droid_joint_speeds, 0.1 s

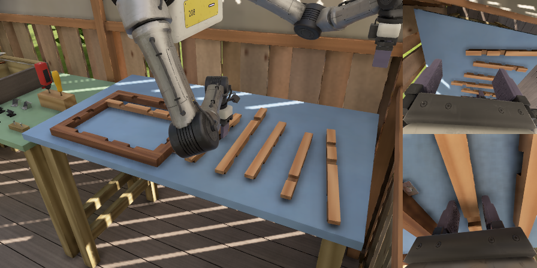R joints 29 15 -106 116 24 -93 23, 122 15 876, 0 0 -100, 100 -9 0, 44. L joints 54 24 -41 88 52 -115 41, 583 188 1147, 0 0 -100, 0 -100 0, 94. Torso joints 530. Camera 559 -871 1465, -42 74 -52, 88 47 -5

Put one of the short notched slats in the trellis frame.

[-0.01, 0.00, -0.01, -0.08, -0.02, 0.06, -0.02, 0.96, 0.00, 0.00, 0.00, 0.00, 0.00, 0.00, 0.00, 0.00, 0.000]
